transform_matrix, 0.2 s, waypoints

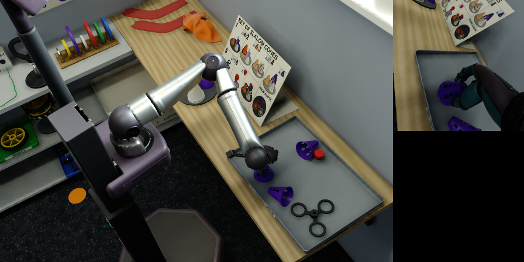R 414 -261 68, 0 0 -100, 82 57 0, 43, tips 15 15 125, 24 72 125, 6 73 125, -10 40 61, -21 40 55. Base. Camera -191 -992 1434, 29 58 -76, 79 -60 -16
matrix: -0.569 0.822 -0.001 0.414 0.822 0.569 -0.002 -0.261 -0.001 -0.002 -1.000 0.068; gripper: 0.043; thumb: 0.015 0.015 0.125; index: 0.024 0.072 0.125; middle: 0.006 0.073 0.125; ring: -0.010 0.040 0.061; little: -0.021 0.040 0.055
base: 0.000 0.000 0.000

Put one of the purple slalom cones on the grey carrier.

matrix: -0.569 0.822 -0.002 0.416 0.822 0.569 -0.002 -0.259 0.000 -0.003 -1.000 0.093; gripper: 0.028; thumb: 0.015 0.020 0.124; index: 0.024 0.070 0.125; middle: 0.006 0.071 0.124; ring: -0.010 0.040 0.062; little: -0.021 0.040 0.056
